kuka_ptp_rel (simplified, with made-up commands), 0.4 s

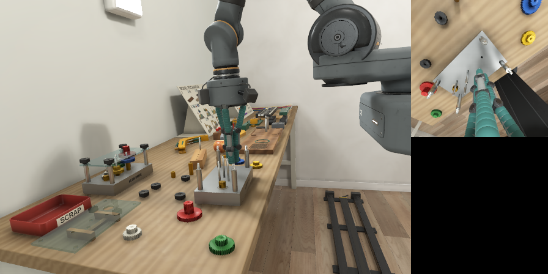R joints -24 41 22 137 -6 24 -25, 448 -7 872, 0 0 -100, 3 -100 0, 4. Torso joints 741. Base. Camera 268 638 1062, 35 -92 -19, -94 -34 -8

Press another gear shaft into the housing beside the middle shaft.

PTP_REL {A1 -0.02, A2 -0.02, A3 -0.14, A4 -0.01, A5 -0.10, A6 0.16, A7 0.04}
GRIP(18.5)
